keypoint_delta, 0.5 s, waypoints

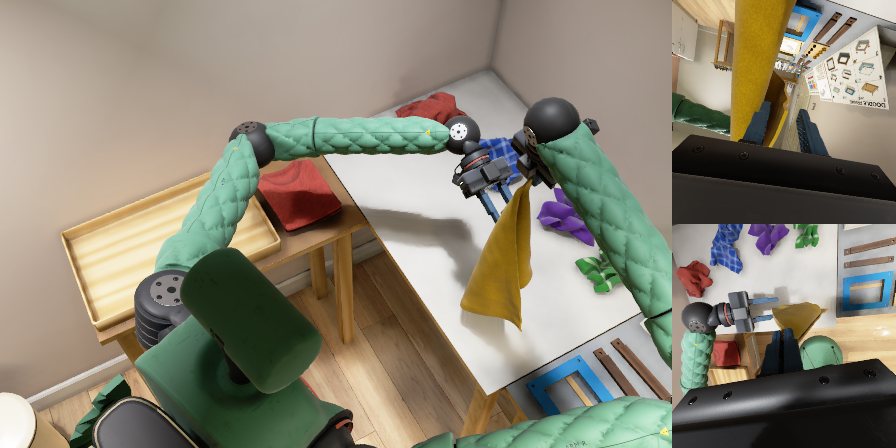R 340 1070 850, 10 97 24, 55 15 -82, 3. L 330 1292 922, 44 36 -82, 88 1 47, 36. Base. Camera 1620, -3 82 57, 100 4 0

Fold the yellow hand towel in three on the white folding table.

R500500500502500497497499504 L501500499500500499500501499 B500500500
